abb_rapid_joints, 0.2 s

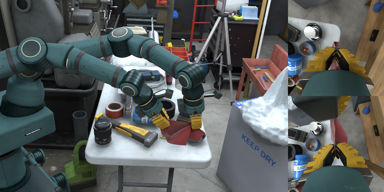R joints -71 89 -58 52 -113 -41 157, 554 424 169, 39 46 -80, 71 -71 -7, 0. L joints 53 58 64 66 -82 80 -128, 634 505 170, 10 20 -97, 71 -70 -7, 0. Torso joints 15. Camera 1095 -239 772, -60 62 -51, 70 72 4
T_ROB_R: MoveAbsJ [-71.0,89.5,-57.7,51.8,-112.5,-40.8,156.8], vmax, fine, tool0;
T_ROB_R: g_MoveTo 0.3;
T_ROB_L: MoveAbsJ [53.4,57.7,64.5,66.4,-82.4,79.8,-128.5], vmax, fine, tool0;
T_ROB_L: g_MoveTo 0.1;
Set_torso [14.6];

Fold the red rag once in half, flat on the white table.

T_ROB_R: g_MoveTo 0.0;
T_ROB_L: g_MoveTo 0.0;
